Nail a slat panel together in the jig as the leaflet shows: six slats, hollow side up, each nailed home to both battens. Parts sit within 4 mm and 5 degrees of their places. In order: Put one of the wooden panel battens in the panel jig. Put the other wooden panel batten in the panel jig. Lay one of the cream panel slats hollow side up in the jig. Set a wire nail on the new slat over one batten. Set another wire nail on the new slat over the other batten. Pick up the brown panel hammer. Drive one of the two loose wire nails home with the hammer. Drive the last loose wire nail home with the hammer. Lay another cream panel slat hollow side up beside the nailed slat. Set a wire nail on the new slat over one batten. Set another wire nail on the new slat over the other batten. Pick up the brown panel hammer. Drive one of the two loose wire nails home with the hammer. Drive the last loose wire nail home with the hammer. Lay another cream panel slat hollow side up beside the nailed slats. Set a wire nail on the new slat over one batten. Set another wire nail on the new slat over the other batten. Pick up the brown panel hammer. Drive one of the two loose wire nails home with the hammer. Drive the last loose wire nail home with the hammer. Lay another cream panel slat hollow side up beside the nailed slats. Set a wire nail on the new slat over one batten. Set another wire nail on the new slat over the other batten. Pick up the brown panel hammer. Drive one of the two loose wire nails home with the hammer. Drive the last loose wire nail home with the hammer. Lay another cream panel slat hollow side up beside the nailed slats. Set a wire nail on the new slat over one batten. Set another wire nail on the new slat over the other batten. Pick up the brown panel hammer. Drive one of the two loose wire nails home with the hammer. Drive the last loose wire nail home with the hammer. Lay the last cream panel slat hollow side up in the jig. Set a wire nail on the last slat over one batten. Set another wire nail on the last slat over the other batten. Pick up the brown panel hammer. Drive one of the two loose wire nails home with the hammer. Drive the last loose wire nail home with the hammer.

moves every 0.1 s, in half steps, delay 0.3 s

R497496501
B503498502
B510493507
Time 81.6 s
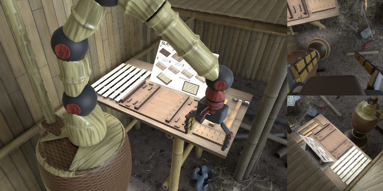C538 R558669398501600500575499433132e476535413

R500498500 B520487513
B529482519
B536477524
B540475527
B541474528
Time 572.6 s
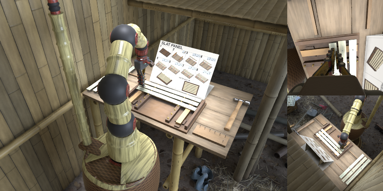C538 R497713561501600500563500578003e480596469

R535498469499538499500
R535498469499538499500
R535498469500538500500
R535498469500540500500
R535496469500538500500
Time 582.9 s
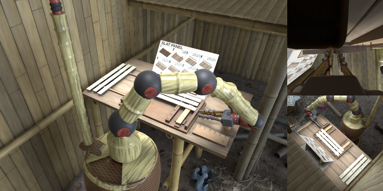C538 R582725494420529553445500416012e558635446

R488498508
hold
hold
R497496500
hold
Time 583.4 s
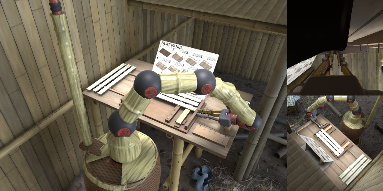C538 R580725496420528553445500416012e558636447

hold
hold
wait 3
R494496500
hold
hold
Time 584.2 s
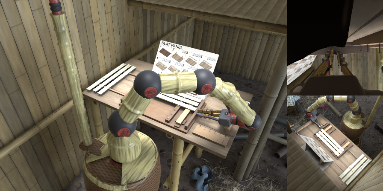C538 R579725496420528553445500416012e558635447

R493496502
R492496503
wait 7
R493496502
R494496500
hold
hold
hold
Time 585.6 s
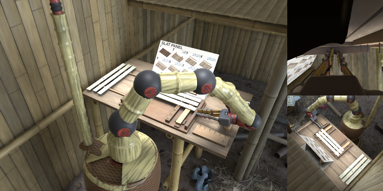C538 R579725496420528553445500417012e557635447

hold
Re497520500
hold
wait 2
R496500499
R496502499
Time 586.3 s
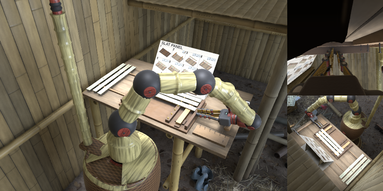C538 R579725496420528553445500416012e557636447

hold
hold
hold
hold
hold
hold
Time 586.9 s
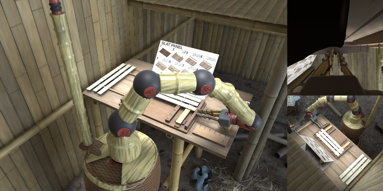C538 R579725496420528553445500416012e557636447

hold
R494500500
R494502500
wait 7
R494500500500500500494
R494500500500500500494
R494500500500500500494
hold
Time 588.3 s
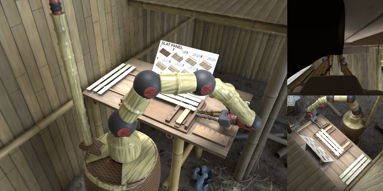C538 R579726496420528553445500417012e557636447

hold
R494498500499500499490
R496496502
hold
hold
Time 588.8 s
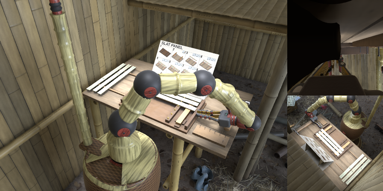C538 R579726496420527553445500417004e557637447

hold
hold
hold
hold
hold
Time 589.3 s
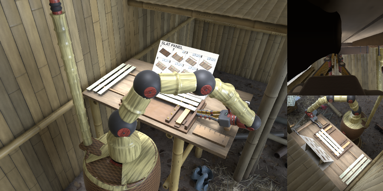C538 R579726496420528553445500417002e557636447

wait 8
R500488497
R507480493
R527474481
R543474469501500499500
R539476473502494489500
R523480486504488477500
R507482495504484469500
R501486499505484464500
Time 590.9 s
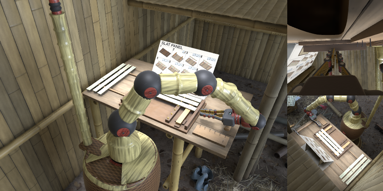C538 R583722494420528553445500417002e559636445

R501488499505484464500
R501488499505484464500
R501486499504484466500
R500486500504482466500
R497486500505482464500
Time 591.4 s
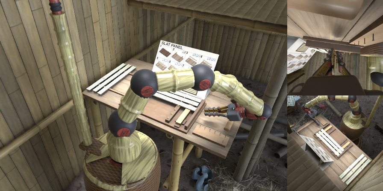C538 R588719491424547545458517411002e554628446

R499488499505484464500
R497488495504484466500
R497488492504484466500
R497488492505484464500
R495490490506482466500
